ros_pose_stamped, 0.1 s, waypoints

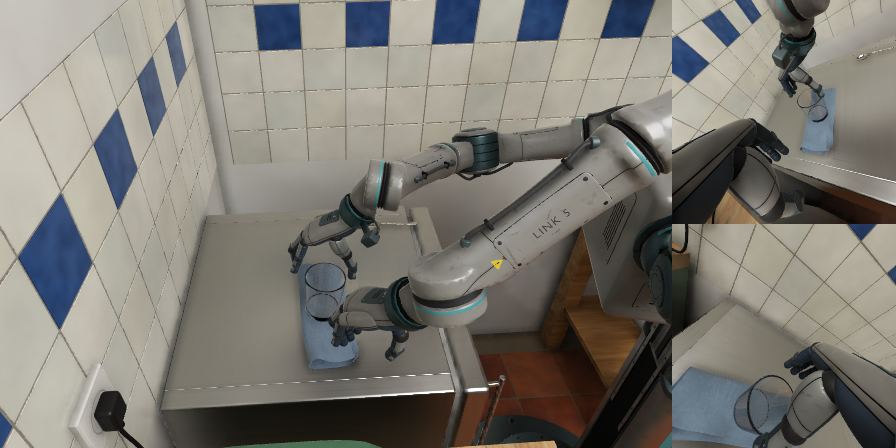R 610 110 970, 0 0 -100, 100 5 0, 93, tips 15 -7 122, 22 101 120, 4 102 123, -13 103 120, -28 100 100. L 484 293 1025, 0 1 -100, -90 44 0, 50, tips 15 -15 122, 21 -80 123, 4 -80 123, -12 -80 119, -28 -82 106. Camera 420 744 1609, 19 -76 -62, -97 -23 -2
right_pose: {position: {x: 0.6097, y: 0.1096, z: 0.9703}, orientation: {x: -0.688, y: -0.725, z: 0.000, w: 0.002}}
right_gripper: {position: 0.0931}
right_thumb: {thumb_x: 0.0151, thumb_y: -0.0073, thumb_z: 0.1225}
right_index: {index_x: 0.0217, index_y: 0.1014, index_z: 0.1198}
right_middle: {middle_x: 0.0039, middle_y: 0.1023, middle_z: 0.1231}
right_ring: {ring_x: -0.0129, ring_y: 0.1030, ring_z: 0.1195}
right_little: {little_x: -0.0284, little_y: 0.0995, little_z: 0.0996}
left_pose: {position: {x: 0.4837, y: 0.2932, z: 1.0253}, orientation: {x: -0.530, y: 0.848, z: 0.001, w: 0.003}}
left_gripper: {position: 0.0504}
left_thumb: {thumb_x: 0.0147, thumb_y: -0.0149, thumb_z: 0.1222}
left_index: {index_x: 0.0212, index_y: -0.0801, index_z: 0.1233}
left_middle: {middle_x: 0.0037, middle_y: -0.0803, middle_z: 0.1231}
left_ring: {ring_x: -0.0122, ring_y: -0.0804, ring_z: 0.1191}
left_little: {little_x: -0.0276, little_y: -0.0817, little_z: 0.1064}

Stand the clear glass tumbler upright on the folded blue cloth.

right_pose: {position: {x: 0.6096, y: 0.1093, z: 0.9849}, orientation: {x: -0.685, y: -0.729, z: 0.001, w: 0.002}}
right_thumb: {thumb_x: 0.0153, thumb_y: -0.0081, thumb_z: 0.1225}
right_index: {index_x: 0.0217, index_y: 0.1016, index_z: 0.1204}
right_middle: {middle_x: 0.0040, middle_y: 0.1033, middle_z: 0.1230}
right_ring: {ring_x: -0.0128, ring_y: 0.1030, ring_z: 0.1196}
right_little: {little_x: -0.0285, little_y: 0.0994, little_z: 0.0991}
left_pose: {position: {x: 0.4835, y: 0.2936, z: 1.0247}, orientation: {x: -0.532, y: 0.847, z: 0.001, w: 0.003}}
left_gripper: {position: 0.0505}
left_thumb: {thumb_x: 0.0147, thumb_y: -0.0151, thumb_z: 0.1222}
left_index: {index_x: 0.0212, index_y: -0.0802, index_z: 0.1233}
left_middle: {middle_x: 0.0038, middle_y: -0.0806, middle_z: 0.1230}
left_ring: {ring_x: -0.0122, ring_y: -0.0805, ring_z: 0.1191}
left_little: {little_x: -0.0275, little_y: -0.0803, little_z: 0.1069}
